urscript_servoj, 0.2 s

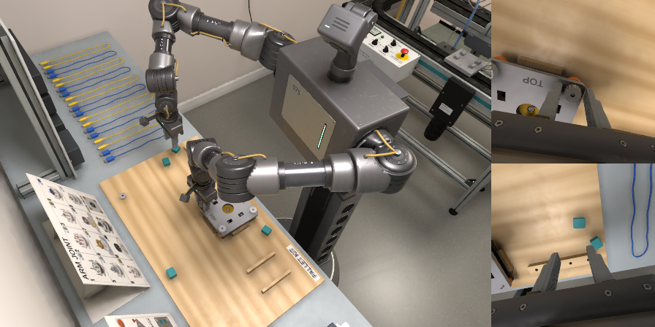R joints 101 52 -122 122 -67 -7 -31, 420 -353 157, 1 0 -100, 14 -99 0, 42. L joints 86 -22 -122 77 -59 3 -158, 412 -111 66, 0 0 -100, 18 -98 0, 35. Torso joints 871. Base. Camera 715 572 1250, -35 -51 -79, -87 49 7
servoj([1.7610, 0.9068, -2.1283, 2.1229, -1.1629, -0.1137, -0.5495]) # right
rq_move(157) # right
servoj([1.5094, -0.3849, -2.1299, 1.3498, -1.0329, 0.0548, -2.7600]) # left
rq_move(173) # left
set_torso([0.871])
set_base([0.000, 0.000, 0.0000])

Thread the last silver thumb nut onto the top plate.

servoj([1.7492, 0.8814, -2.1232, 2.0768, -1.1541, -0.1015, -0.6060]) # right
servoj([1.5388, -0.3678, -2.1052, 1.3909, -1.0480, 0.0587, -2.7348]) # left
set_base([0.000, 0.000, 0.0005])
